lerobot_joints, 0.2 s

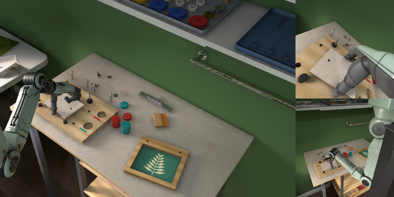R joints -40 -4 118 -20 -81 26, 460 249 41, 3 -5 -100, 98 19 2, 115, tips 19 -13 147, 30 122 150, 8 121 150, -13 48 80. Torso joints 780. Base. Camera 19 -813 1148, 48 54 -69, 77 -63 5
{"j1.pos": -40.5, "j2.pos": -4.0, "j3.pos": 117.8, "j4.pos": -20.4, "j5.pos": -81.1, "j6.pos": 25.5, "grip.pos": 100, "thumb_x.pos": 19.3, "thumb_y.pos": -13.2, "thumb_z.pos": 147.3, "index_x.pos": 30.3, "index_y.pos": 122.5, "index_z.pos": 150.1, "middle_x.pos": 8.3, "middle_y.pos": 121.0, "middle_z.pos": 150.0, "ring_x.pos": -13.3, "ring_y.pos": 48.3, "ring_z.pos": 79.9, "t1.pos": 780.0, "forward.pos": 0.0, "left.pos": 0.0, "turn_left.pos": 0.0}

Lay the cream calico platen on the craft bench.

{"j1.pos": -40.5, "j2.pos": -4.0, "j3.pos": 117.8, "j4.pos": -20.2, "j5.pos": -81.2, "j6.pos": 25.4, "grip.pos": 87, "thumb_x.pos": 19.3, "thumb_y.pos": -4.6, "thumb_z.pos": 149.4, "index_x.pos": 30.3, "index_y.pos": 121.4, "index_z.pos": 150.6, "middle_x.pos": 8.2, "middle_y.pos": 120.0, "middle_z.pos": 150.1, "ring_x.pos": -13.4, "ring_y.pos": 48.3, "ring_z.pos": 79.4, "t1.pos": 780.0, "forward.pos": 0.1, "left.pos": 0.0, "turn_left.pos": 0.0}
